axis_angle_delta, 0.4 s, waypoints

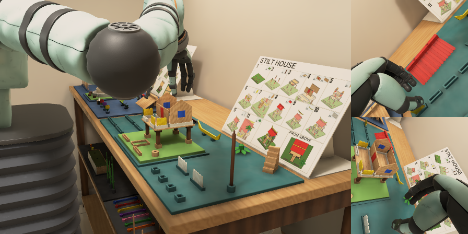R 410 -191 228, 1 1 -100, 80 60 1, 40, tips 13 13 104, 18 66 105, 3 65 106. L 473 282 106, 7 -1 -100, -100 4 -7, 19, tips 13 -23 104, 17 -55 105, 3 -55 106. Base. Camera 77 -902 388, 40 87 -28, 91 -41 0

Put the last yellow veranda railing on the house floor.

right position: 0.0 0.0 0.0; gripper: 4.0; thumb: 0.0 0.0 0.0; index: 0.0 0.0 0.0; middle: 0.0 0.0 0.0
left position: 2.1 4.0 -2.3; rotation: 0.13 0.46 0.88 1.3; gripper: 1.9; thumb: 0.0 0.0 0.0; index: 0.0 0.0 0.0; middle: 0.0 0.0 0.0
base: 0.0 0.0 0.0
